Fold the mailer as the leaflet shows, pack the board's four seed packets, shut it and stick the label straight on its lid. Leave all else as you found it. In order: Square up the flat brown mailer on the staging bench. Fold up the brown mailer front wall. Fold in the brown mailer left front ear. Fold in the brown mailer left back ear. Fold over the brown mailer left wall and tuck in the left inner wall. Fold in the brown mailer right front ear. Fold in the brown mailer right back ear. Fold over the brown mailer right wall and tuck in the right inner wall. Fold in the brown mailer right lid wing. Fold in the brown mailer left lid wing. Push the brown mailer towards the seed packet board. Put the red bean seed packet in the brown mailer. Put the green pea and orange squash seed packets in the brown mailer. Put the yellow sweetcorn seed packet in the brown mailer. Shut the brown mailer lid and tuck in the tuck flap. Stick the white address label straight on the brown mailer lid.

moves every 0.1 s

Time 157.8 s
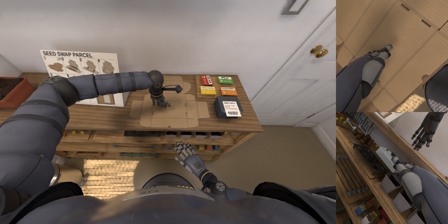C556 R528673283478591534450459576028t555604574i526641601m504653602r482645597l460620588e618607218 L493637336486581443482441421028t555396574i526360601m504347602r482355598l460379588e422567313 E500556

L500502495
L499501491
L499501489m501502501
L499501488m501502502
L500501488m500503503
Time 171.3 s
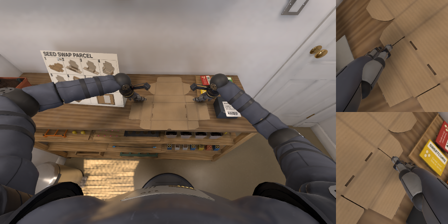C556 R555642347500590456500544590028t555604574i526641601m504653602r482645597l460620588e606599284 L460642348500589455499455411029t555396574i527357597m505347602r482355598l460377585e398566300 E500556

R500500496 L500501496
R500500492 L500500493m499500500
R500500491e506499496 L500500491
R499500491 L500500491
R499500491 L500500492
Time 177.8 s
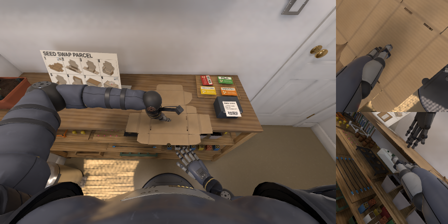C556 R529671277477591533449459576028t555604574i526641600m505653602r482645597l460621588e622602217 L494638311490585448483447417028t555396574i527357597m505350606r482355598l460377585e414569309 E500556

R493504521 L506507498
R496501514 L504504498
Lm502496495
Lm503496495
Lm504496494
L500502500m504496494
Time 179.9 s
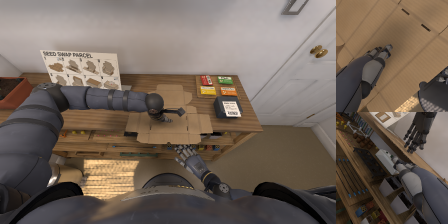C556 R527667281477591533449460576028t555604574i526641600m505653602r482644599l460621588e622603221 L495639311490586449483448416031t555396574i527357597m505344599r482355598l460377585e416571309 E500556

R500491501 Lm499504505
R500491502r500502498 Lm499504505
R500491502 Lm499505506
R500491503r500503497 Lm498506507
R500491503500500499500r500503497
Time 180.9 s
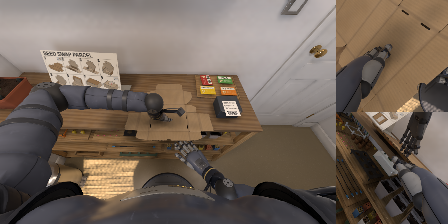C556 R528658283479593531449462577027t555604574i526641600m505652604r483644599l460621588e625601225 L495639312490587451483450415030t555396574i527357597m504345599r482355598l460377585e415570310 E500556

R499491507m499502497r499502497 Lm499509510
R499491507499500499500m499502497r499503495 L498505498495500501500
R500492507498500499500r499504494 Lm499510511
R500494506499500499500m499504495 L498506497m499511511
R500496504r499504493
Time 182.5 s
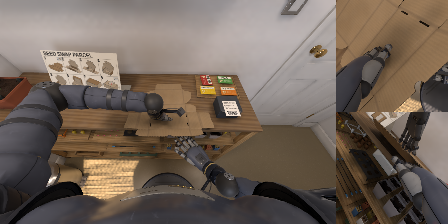C556 R528654286480594529448465578028t555604574i526641600m504654602r482646594l460621588e625600229 L496638312491588453482452414030t555396574i527357597m504345600r482355598l460377585e415570310 E500556

Rr500503497 L497497495m500516516
Rl500502497 L498492496
Rr499502498 L500490500493500501500m502513512
L502489504493499501500m503512510
Rr499501499 L503489508493499501500m503508507
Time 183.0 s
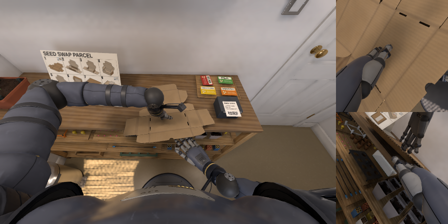C556 R528654286480594529448465578028t555604574i526641600m504654602r482647593l461621588e626600228 L496633313490585448484447417024t555396574i527357597m503357613r482355598l460377585e416568310 E500556

Rr500499501 L504490511494499501500m502505504
L505491512495499500500m502500500
Rr501499502 L505491512496499500500m501496497
Rr501498502 L504491513496498501500m500492494
Rr500499502 L503493514495498501500m499490491
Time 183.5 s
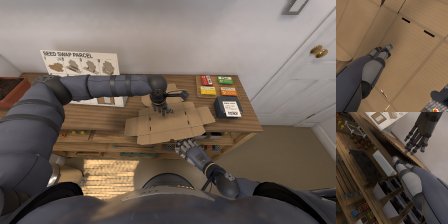C556 R528654286480594529448465578028t555604574i526641600m504654602r482646596l461621588e626600228 L498628319490580441487440421024t555396574i527357597m506357613r482355598l460377585e420565312 E500556

Rr500501500 L504496515495499500500m499492492
L504498516495500500500
Rr501500500 L503499517495500501500m499495494
Rr500499500 L503499517495500501500
L503498517495499501500m500498497
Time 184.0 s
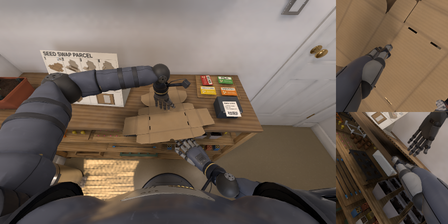C556 R528654286480594529448465578028t555604574i526641600m504654602r483646597l461621588e626600228 L500626327490573433488432428029t555396574i527357597m504347603r482355598l460377585e426565314 E500556

Rr500499501 L503498516495499501500
L504499517495499501500e515497504
L503499513
L501499506499500500500
hold
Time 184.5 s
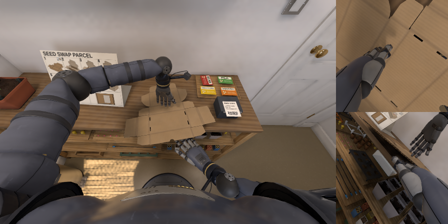C556 R528654286480594529448465578028t555604574i526641600m504654602r483644598l461621588e625600228 L501625334490568427490427433029t555396574i527357597m504347602r482355598l460377585e432565316 E500556

hold
L500502498500499500500
L501504497501498500500
L501504496501498500500
L501503496501498500500
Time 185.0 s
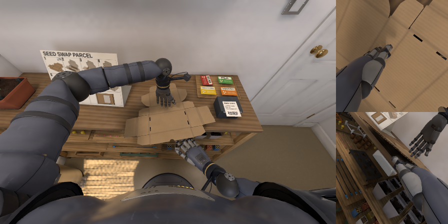C556 R528654286480594529448465578028t555604574i526641600m504654602r483644598l461621588e626600228 L502626333491569428491427432029t555396574i527357597m504347602r482355598l460377585e431565315 E500556

Rr499501499 L501503496501497500500
L501504496
L501504498500499500500
L500505499500499500500
L500505500m500501501
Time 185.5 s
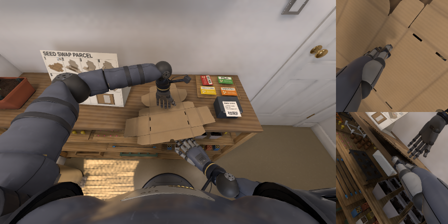C556 R528654286480594529448465578028t555604574i526641600m504654602r482645597l461621588e626600228 L502629332494569428494428431029t555396574i527357597m504347602r482355598l460377585e431567315 E500556

Rr501500500 L500506500
L500506500m500500501
L500505500m500499500
L500505500
L500505499m500499499
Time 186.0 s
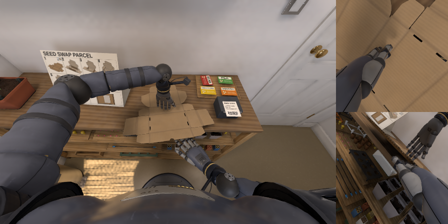C556 R528654286480594529448465578028t555604574i526641600m504654602r482645598l461621588e626600228 L502631332494569428494428431029t555396574i527357597m504347603r482355598l460377585e431568315 E500556

L500505499
L500505500m500499498
L500506500
L499507500
L499507500m501499499
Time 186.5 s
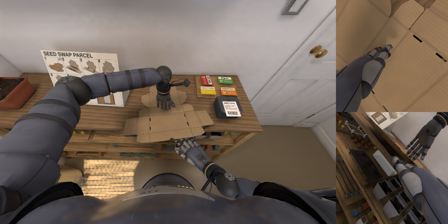C556 R528654286480594529448465578028t555604574i526641600m504654602r482644598l461621588e626600229 L503633332494571430494429430029t555396574i527357597m504348603r482355598l460377585e431569315 E500556

hold
Rr500501498
Lm501498498
Lm501498497
Rr500501499 Lm501497497
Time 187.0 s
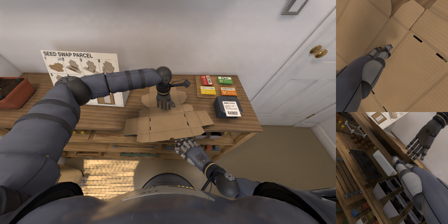C556 R528654286480594529448465578028t555604574i526641600m504654602r482644598l461621588e626600229 L503633332494572430494430429029t555396574i527357597m504348604r482355598l460377585e431569315 E500556

Rr500502498 Lm501497496
hold
R500499501r500501499
R499495502501500501500r500501499
R499491502503500502500e502496501 Lm501497497
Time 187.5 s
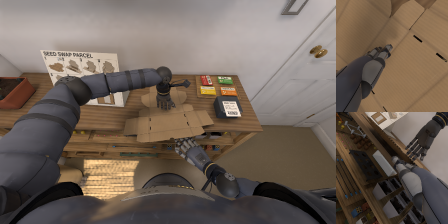C556 R528653286480593530448464578028t555604574i526641600m504654602r482644598l461621588e626600229 L503633332494572430494430429029t555396574i527357597m504348603r482355598l460377585e431569315 E500556

R499489502504500502500r500502498
R498489504504500503500
R498490506504500503500 Lm502496496
R498491507504500503500 Lm502496495
R498492508504500503500r500502497
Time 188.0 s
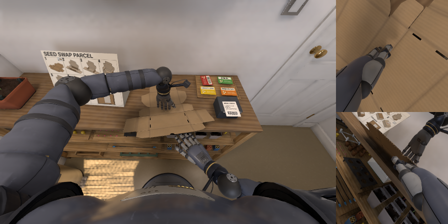C556 R527648288475590536450456575028t555604574i526641600m504653603r482645598l461621587e627599228 L502634332494571430494430429030t555396574i527357597m505345601r482355598l460377585e431569315 E500556

R498492509504500502500i500500499m500501498 Lm501498497
R498493510504500502500 Lm501497496
R498493510504500503500i500500499 Lm501498497
R498493510504500503500i501504495 Lm500497495
R497493511504500502500m500500499 Lm500498497
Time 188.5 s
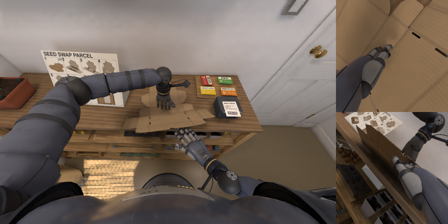C556 R526643293471586542453449572027t555604574i526639603m504653602r483645597l461621587e626600228 L502634332494571430494430429030t555396574i527357597m505346602r482355598l460377585e431569315 E500556

R498493511503500502500r500501499 Lm500497495
R498494510502500502500m500500501 Lm500498497
R498493509502500501500m500500501r499501499 Lm500497495
R499492510m500499501 Lm500498496
R499492510m500501499 Lm500497495
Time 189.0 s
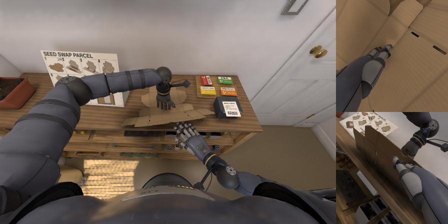C556 R525639298469583546454444569027t555604574i526640601m504652603r483645598l461622587e625601230 L502634332494571430494430429030t555396574i527357597m505346601r482355598l460377585e431569315 E500556

R498493510r499502498 Lm500499496
R498492510501500501500 Lm500497494
R498492510
R499493510l499503497 Lm500499496
R499493510r500502498 Lm500500499
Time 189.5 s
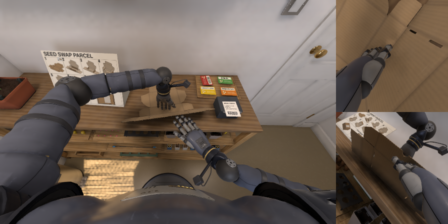C556 R524635303468582547454443569028t555604574i526640601m504653602r482645597l460622586e625601234 L503634332494571430494430429031t555396574i527357597m504344596r482355598l460377585e431569315 E500556

R498494511
R498494511r500501499l500500499 Lm500500502
R498495511r500499500l500499501 Lm500501502
R498495512501500501500r500499501 Lm500501503
R499495512r500500499 Lm500502503
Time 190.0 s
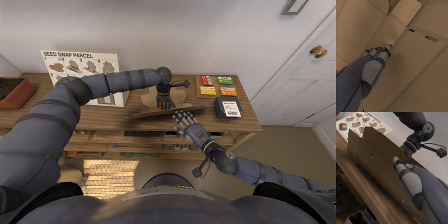C556 R523632309468582547455443568027t555604574i526641601m505653603r482645597l460623585e624602239 L503634332494571430494430429031t555396574i527357597m504344597r482355598l460377585e431569315 E500556

R499495512r500500499 Lm500502504
R498496512
R498497512r499500500 Lm500503504
R499498508m499501498r500500501e500499508 Lm500504505
Rr500501500
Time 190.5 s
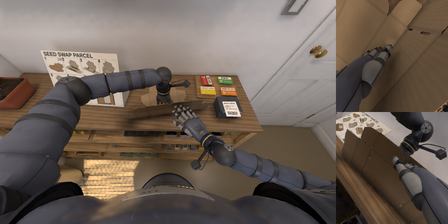C556 R522630314468582548455442568027t555604574i526641601m505653603r482645597l460623585e624602244 L503634332494571430494430429030t555396574i527357597m505344598r482355598l460377585e431569315 E500556

R500500501500500500500r500500501 Lm500504505
Lm500502503
Rm499500500
Rm499500501r500500499 Lm500503504
Lm500505506
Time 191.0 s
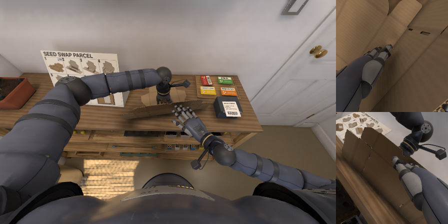C556 R522630314467582548455442568027t555604574i526641601m504653602r483645598l460623585e624602244 L502634332494571430494430429031t555396574i527357597m505344599r482355598l460377585e431569315 E500556

Rm499501499
Lm500506507
hold
Rm499502498 Lm500506507
Lm500507507
R500501501
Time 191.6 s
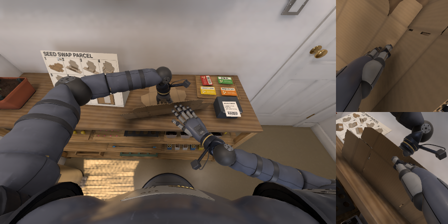C556 R522630314468582548455442568028t555604574i526641601m504653602r482645597l460623585e624602244 L502634332494572431494430429030t555396574i527357597m505345600r482355598l460377585e431569315 E500556

Rm499502497 Lm499507508
Rm499502497
Lm499507508
Rm499501499
hold
R502502499
R506506495500498500500 Lm500508508
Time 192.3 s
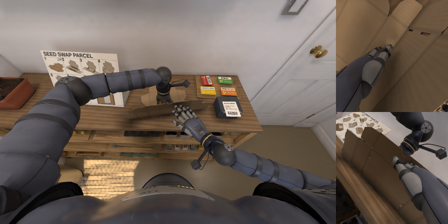C556 R523630314467582548455442568028t555604574i526641601m505654601r482645597l460623585e624602243 L503634332494572431493430429030t555396574i527357597m504346601r482355598l460377585e431569315 E500556

R508508491m499500500
R506509489499499500500
R503509487
R502509487499500499500m499499500 L499503497
R502509487499500499500m499499501 Lm499508508
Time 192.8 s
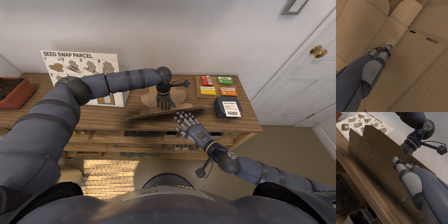C556 R525635307467582547453443567028t555604574i526641601m504654601r482645597l460623585e626600237 L502634333494572431494430429029t555396574i527357597m504347602r482355598l460377585e431569315 E500556

R502509488
R503510488499500500500m499499501
R502511488m499500500e501498492
R502512488499500499500
R502512489m501501499
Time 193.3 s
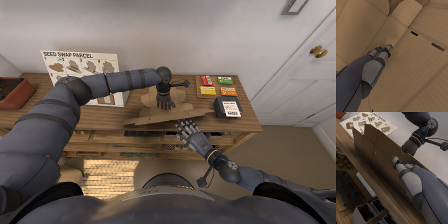C556 R527641300467583546452444568027t555604574i526641601m503653602r483645597l460623585e627599231 L503634332494572431493430429029t555396574i527357597m504347603r482355598l460377585e431569315 E500556

R501509491
R501504496499500500500 Lm500507507
hold
hold
Lm500506507
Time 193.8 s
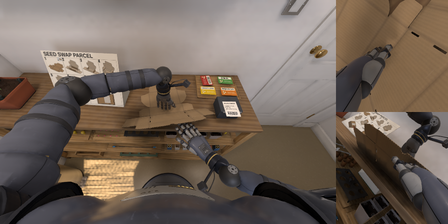C556 R527643298468583545452445568028t555604574i526641600m505653602r483645597l460623585e627599229 L503634332494572431493430429029t555396574i527357597m504348603r482355598l460377585e431569315 E500556

R500502498499500499500
R502506493497500498500
R503509490496500497500m500501499 Lm500505506
R503510489495500496500
R503510489495500496500
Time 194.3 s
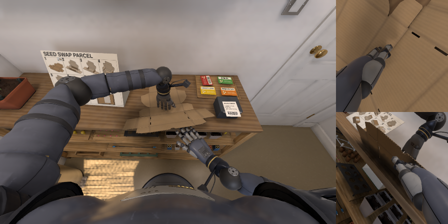C556 R528646294471587540450451571028t555604574i526641600m504654601r483645597l460623585e628598229 L503634332494572430494430429029t555396574i527357597m504348604r482355598l460377585e431569315 E500556

R503510490495500496500m500500501 Lm500505505
R502511490494500497500 Lm500504504
R502512491495500497500
R502513493496500496500m500501499
R502513493496500497500 Lm499502501
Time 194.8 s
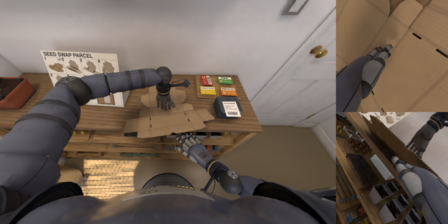C556 R530653288477592532447461575028t555604574i526641600m504654602r483645597l460623585e628598229 L502634332494572430494430429028t555396574i527357597m505350606r482355598l460377585e431569315 E500556

R501513494497500498500m500501498 Lm499502501
R501514495498500498500 Lm499501500
R501511497 Lm499501499
R500506499499500500500m500501498 Lm500500498
Rm500501498 Lm500499497
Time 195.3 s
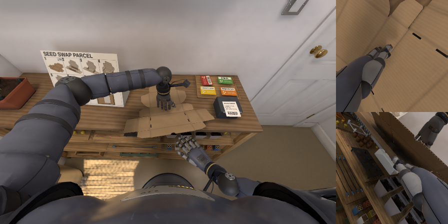C556 R530659286479594529446465577027t555604574i526641600m504652604r483645597l460623585e627599228 L503634332494571430494430429028t555396574i527357597m504350606r482355598l460377585e431569315 E500556

R500500500m500502497 Lm500498495
Lm499497494
R500502500m500503496 L499500499m500497493
R501505500501500500500 L499493500m500497494
R502508500 L499488498497499500500m500495492
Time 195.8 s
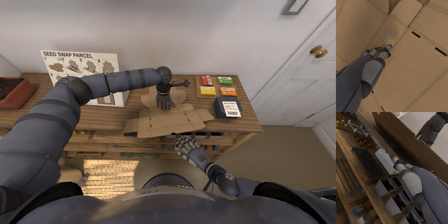C556 R531660286479593529446464576026t555604574i526641600m504651606r483645597l460623585e626599227 L502633332494570429494429430030t555396574i527357597m504346598r482355598l460377585e431569314 E500556

R502509499501499501500 L499487492498499500500m500498500
R501508498 L499489487498498500500m500502506
R501509498501500501500 L499491486497497500500
R502509500502500501500 L498492486497497500500
R502509500501499501500 L498492486498497500500
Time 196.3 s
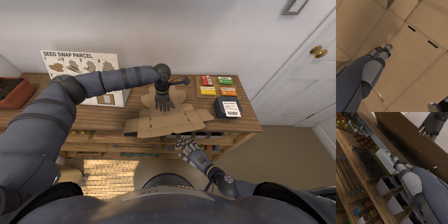C556 R532665286478592531446462575026t555604574i526641600m504651606r483645597l460623585e625600224 L502627325497567426497426433030t555396574i527357597m504346602r482355598l460377585e427567314 E500556

R502508498501499501500 L498493485498498500500e493495499
R502508499e499502497 L498495485498499500500
R502508499501500501500 L497497485
R502509499501499501500 L496498484
R501509499501499501500 L495498484
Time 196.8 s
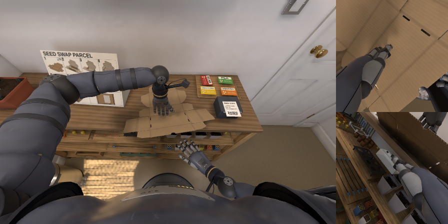C556 R533669285475591532446460574026t555604574i526641600m504651606r483645597l460623585e624601221 L500624317499566425498425434029t555396574i527357597m504346602r482355598l460377585e423566313 E500556

R501509499 L495499484
R501507499501500500500 L497500488
R501503500 L499500494
hold
L500500500
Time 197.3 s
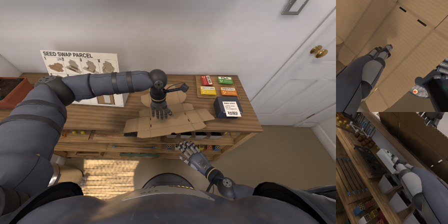C556 R533672285475591533446458573026t555604574i526641600m504651606r483645597l460623585e623602219 L499624312499566425498425434029t555396574i527357597m504346602r482355598l460377585e420567312 E500556

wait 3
R500499499
hold
R500500499
hold
hold
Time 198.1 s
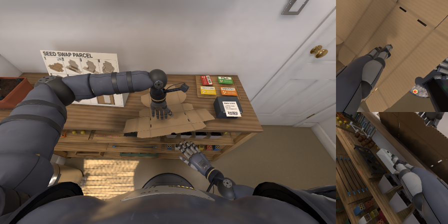C556 R533672284475591533446458573026t555604574i526641600m504651606r483645597l460623585e623602219 L499624312498565424498424435029t555396574i527357597m504346602r482355598l460377585e420567312 E500556

L500502499
L500505498
L500506497
L500506497
L501506497
